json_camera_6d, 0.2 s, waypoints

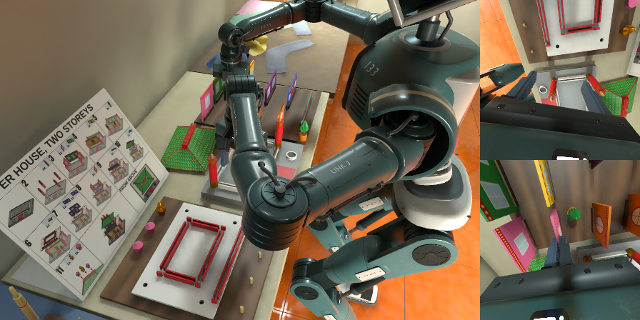R -27 -212 1253, 0 76 65, 95 20 -23, 3. L 2 22 881, 0 76 65, -78 -41 47, 87. Base. Camera 749, 0 -76 -65
{"right": {"position": [-0.027, -0.212, 1.253], "rotation": [0.301, -0.622, 0.722, 0.954, 0.198, -0.227], "gripper": 0.003}, "left": {"position": [0.002, 0.022, 0.881], "rotation": [-0.623, 0.510, -0.593, -0.782, -0.409, 0.470], "gripper": 0.087}, "base": [0.000, 0.000, 0.000]}

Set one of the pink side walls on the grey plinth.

{"right": {"position": [-0.027, -0.212, 1.254], "rotation": [0.301, -0.623, 0.723, 0.954, 0.198, -0.226], "gripper": 0.000}, "left": {"position": [-0.033, 0.054, 0.856], "rotation": [-0.529, 0.554, -0.643, -0.848, -0.348, 0.399], "gripper": 0.110}, "base": [0.000, 0.000, 0.000]}
